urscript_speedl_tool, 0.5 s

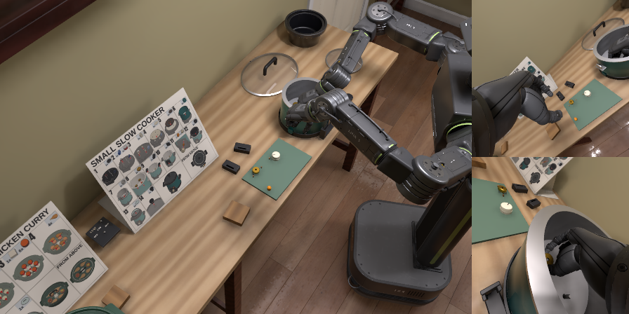R 255 1333 1197, -2 99 -16, -99 0 11, 8, tips 3 25 105, 21 53 106, 6 38 58, -8 34 53, -18 33 48. L 184 1080 928, 1 100 1, 76 0 -65, 20, tips 13 -17 104, 13 -62 105, 6 -37 62, -9 -34 55, -19 -34 49. Base. Camera 1399, 0 80 60, 100 0 0

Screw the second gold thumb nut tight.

speedl(in_tool([0.000, 0.000, 0.000, 0.00, 0.00, 0.00]), a=5) # right
rq_move(255) # right
set_thumb([0.000, -0.027, 0.004]) # right
set_index([-0.010, 0.027, 0.008]) # right
set_middle([0.000, 0.000, 0.000]) # right
set_ring([0.000, 0.000, 0.000]) # right
set_little([0.000, 0.000, 0.000]) # right
speedl(in_tool([0.000, 0.000, 0.000, 0.00, 0.00, 0.00]), a=5) # left
rq_move(193) # left
set_thumb([0.000, 0.000, 0.000]) # left
set_index([0.000, 0.000, 0.000]) # left
set_middle([0.000, 0.000, 0.000]) # left
set_ring([0.000, 0.000, 0.000]) # left
set_little([0.000, 0.000, 0.000]) # left
set_base([0.000, 0.000, 0.000])
